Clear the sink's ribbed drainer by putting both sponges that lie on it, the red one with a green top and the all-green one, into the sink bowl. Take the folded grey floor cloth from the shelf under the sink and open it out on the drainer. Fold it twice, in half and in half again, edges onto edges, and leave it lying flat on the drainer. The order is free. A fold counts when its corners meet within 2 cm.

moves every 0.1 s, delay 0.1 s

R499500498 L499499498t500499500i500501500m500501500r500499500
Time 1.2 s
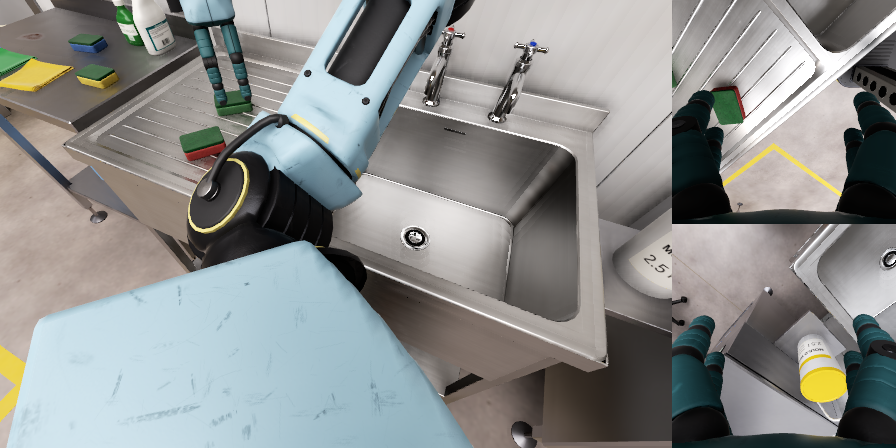C554 R610544272500600500466500594112t519434631i519566631m481566631r481434631e567514213 L455562371500600500534500406111t519566631i519434631m481434631r481566631e521517333

R499501493 L498501499500503500500t500497501i500505502m500505502r500495502
R498504486 L496503501500509500500t500490503i500515504m500515504r500485504
R498509471 L491508505500521500500t500496501i500506502m500506502r500494502
R496515453 L485512508500534500500t500492502i500513503m500513503r500487503
R495521436 L480517511500545500500t500499500i500501500m500501500r500499500
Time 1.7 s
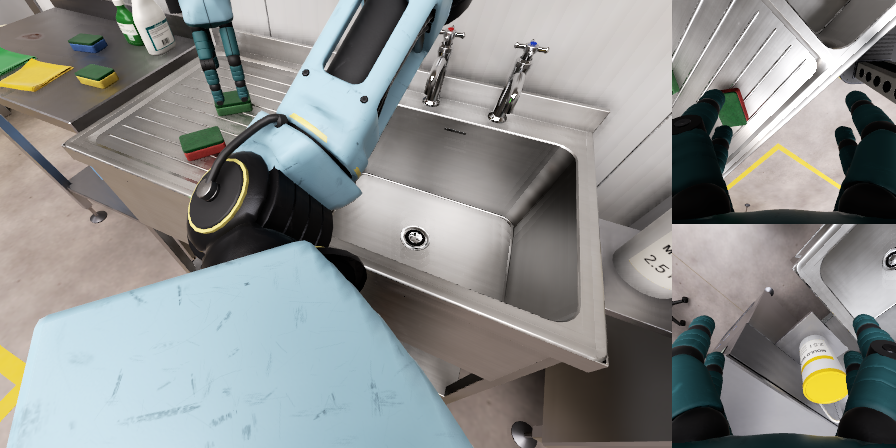C554 R610545267500600500466501594112t519434631i519566631m481566631r481434631e569507202 L454564372500600500522500402100t519559633i519443634m481443634r481557634e518516334

R493525425 L477520513501553500500t500486502i500522502m500522502r500478502
R492527420e507490413 L476522514501557500500t500499500i500501500m500501500r500499500e472487507
R492528419e505501415 L476523516501559500500t500487501i500520500m500520500r500480500e470487506
R493529418e506514416 L476524516501559500500t500504498i500492498m500492498r500508498
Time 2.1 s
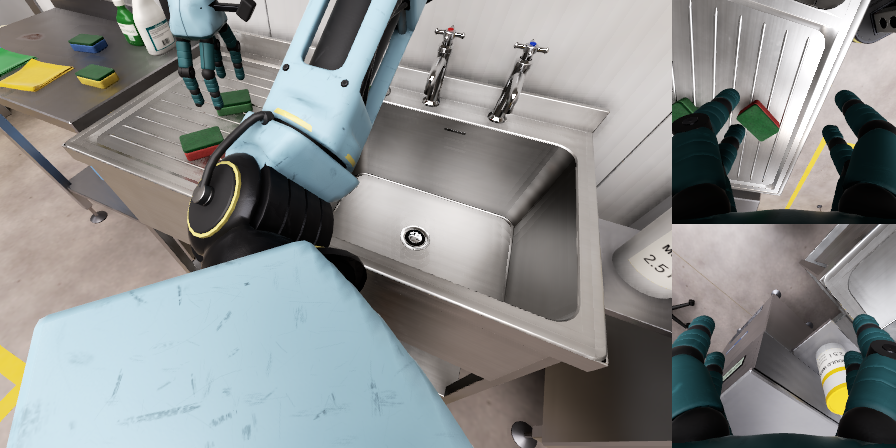C554 R609553245501600500466500594112t519434631i519566631m481566631r481434631e571502174 L447570376500600499467499406081t519552634i519454636m481454636r481546636e510512337

R494529418e504524418 L476524516501559500500t500490500i500515499m500515499r500485499
R494528420e502534422 L476524516501559500500t500504498i500494498m500494498r500506498
R495526423e497538428 L475523516501560500500t500508497i500485496m500485496r500515496
R495522435 L475523516501560501500t500507498i500487497m500487497r500513497
